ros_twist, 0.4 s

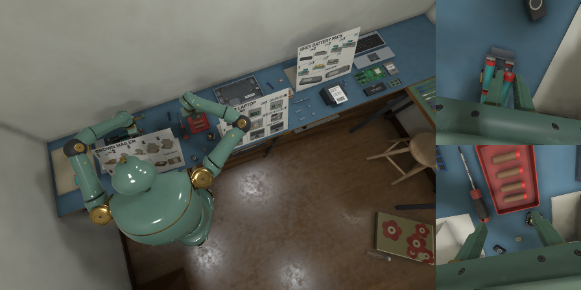R 465 -304 162, 0 0 -100, 0 -100 0, 73. L 541 52 67, 0 0 -100, -100 1 0, 17. Base. Camera -105 -274 1354, 29 -8 -95, -34 -94 -2

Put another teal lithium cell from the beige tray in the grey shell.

right_twist: {linear: {x: 0.000, y: 0.000, z: 0.000}, angular: {x: 0.00, y: 0.00, z: 0.00}}
right_gripper: {position: 0.073}
left_twist: {linear: {x: 0.003, y: 0.001, z: -0.024}, angular: {x: 0.00, y: 0.00, z: 0.00}}
left_gripper: {position: 0.010}
cmd_vel: {linear: {x: 0.000, y: 0.000}, angular: {z: 0.000}}
